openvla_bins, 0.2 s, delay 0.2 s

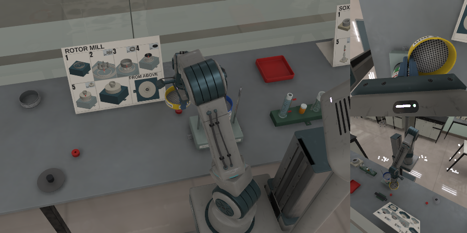R 30 -43 1366, 0 63 78, -34 -73 59, 3. Base. Camera 1238, 0 -62 -78

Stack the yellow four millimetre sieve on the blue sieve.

147 112 125 128 128 128 0 128 128 128
